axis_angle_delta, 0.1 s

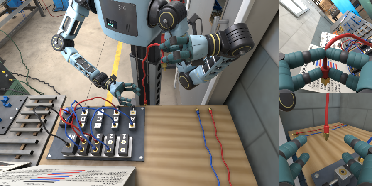R 284 164 969, 3 100 -3, 100 -3 0, 61, tips 18 -38 131, 19 39 131, -19 39 131, -19 -38 131. L 337 313 1311, 60 -79 -9, -58 -36 -73, 0, tips 19 7 108, 19 -7 108, -19 -11 108, -19 11 108. Base. Camera 670 483 1591, -52 -38 -77, -53 84 -6

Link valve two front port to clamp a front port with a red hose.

right position: 0.4 1.2 1.4; gripper: 5.2; thumb: 0.0 0.5 0.0; index: 0.0 -0.5 0.0; middle: 0.0 -0.5 0.0; ring: 0.0 0.5 0.0
left position: 0.0 0.0 0.0; gripper: 0.1; thumb: 0.0 -0.7 -0.6; index: 0.0 1.0 -0.8; middle: 0.0 1.1 -0.8; ring: 0.0 -1.2 -0.8
base: 0.0 0.0 0.0
